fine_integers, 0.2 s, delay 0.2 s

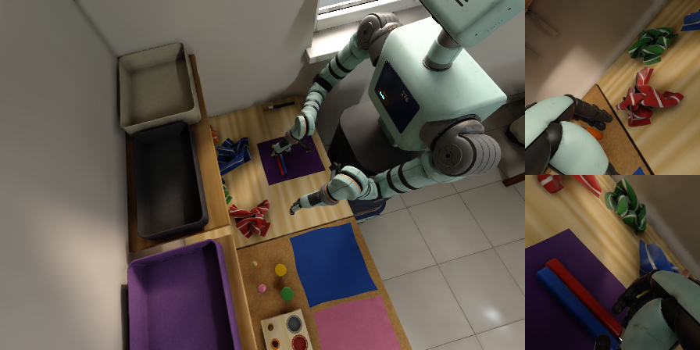R 422 -86 19, 0 0 -100, 100 -1 0, 16, tips 14 19 90, 14 59 91, 5 36 62. L 421 203 183, 0 0 -100, -100 0 0, 81, tips 13 10 103, 18 -89 104, 3 -90 105. Base. Camera 568 387 955, -4 -40 -92, -96 25 -7
42244,-8634,1936,-22306,-22090,65,1571,1394,1926,9032,1443,5876,9150,518,3638,6240,42054,20271,18292,22206,-22205,-32,8060,1272,1035,10331,1782,-8906,10425,345,-8955,10524,0,0,0

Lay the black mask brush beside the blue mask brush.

41974,-9639,4680,-22959,-21396,66,1599,1405,1985,8978,1440,5882,9145,521,3652,6164,42038,20262,18300,22211,-22209,-18,8060,1272,1035,10331,1782,-8906,10425,345,-8954,10524,5,-3,1
